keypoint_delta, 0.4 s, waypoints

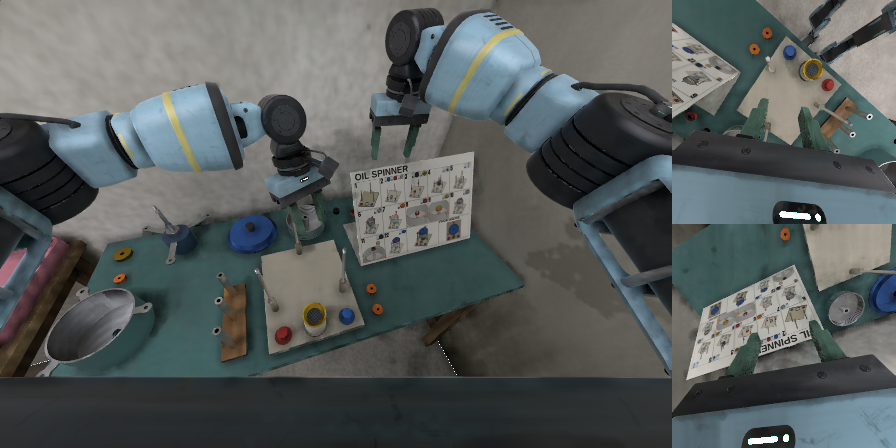R 129 271 477, 0 100 1, -99 0 -12, 68. L -52 352 329, 18 96 -20, -76 1 -65, 43. Base. Camera 635, 0 74 68, 100 0 0

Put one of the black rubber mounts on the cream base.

R502502503500501500500501498 L503502503499499499499499499 B594455440
